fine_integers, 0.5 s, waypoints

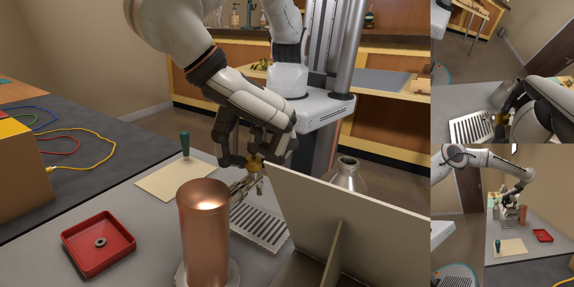R 583 353 155, 0 0 -100, -81 59 0, 13, tips 24 42 154, 25 88 156, 9 64 89, -15 61 80, -31 59 72. Base. Camera 887 642 415, -54 -71 -45, -79 61 -2
58275,35346,15549,14254,-27987,-9,1311,2446,4184,15409,2483,8803,15643,876,6446,8865,-1469,6113,7954,-3129,5946,7229,0,0,0

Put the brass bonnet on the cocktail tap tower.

58642,35121,15272,2016,-31347,-37,0,2546,5273,15089,2665,7819,15222,878,6449,8857,-1461,6095,7957,-3064,5938,7230,-14,-7,1
